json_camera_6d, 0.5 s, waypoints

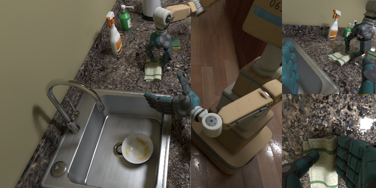R 108 -219 1128, 1 63 78, 98 14 -12, 42, tips 0 -37 181, 43 31 184, 14 31 184, -14 31 184, -43 31 184. L 117 -23 865, -56 -53 64, 76 -63 15, 156, tips 0 97 180, 43 -93 183, 14 -93 183, -14 -93 183, -43 -93 183. Camera 1650, -8 -64 -77
{"right": {"position": [0.108, -0.219, 1.128], "rotation": [0.181, -0.766, 0.616, 0.983, 0.136, -0.120], "gripper": 0.042, "thumb": [0.000, -0.037, 0.181], "index": [0.043, 0.031, 0.184], "middle": [0.014, 0.031, 0.184], "ring": [-0.014, 0.031, 0.184], "little": [-0.043, 0.031, 0.184]}, "left": {"position": [0.117, -0.023, 0.865], "rotation": [-0.323, -0.569, -0.756, 0.762, -0.630, 0.148], "gripper": 0.156, "thumb": [0.000, 0.097, 0.180], "index": [0.043, -0.093, 0.183], "middle": [0.014, -0.093, 0.183], "ring": [-0.014, -0.093, 0.183], "little": [-0.043, -0.093, 0.183]}}

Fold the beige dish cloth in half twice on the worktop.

{"right": {"position": [0.107, -0.223, 1.128], "rotation": [0.138, -0.766, 0.628, 0.990, 0.118, -0.075], "gripper": 0.029, "thumb": [0.000, -0.029, 0.180], "index": [0.043, 0.024, 0.183], "middle": [0.014, 0.024, 0.183], "ring": [-0.014, 0.024, 0.183], "little": [-0.043, 0.024, 0.183]}, "left": {"position": [0.117, -0.023, 0.865], "rotation": [-0.323, -0.569, -0.756, 0.762, -0.630, 0.149], "gripper": 0.156, "thumb": [0.000, 0.097, 0.180], "index": [0.043, -0.093, 0.183], "middle": [0.014, -0.093, 0.183], "ring": [-0.014, -0.093, 0.183], "little": [-0.043, -0.093, 0.183]}}
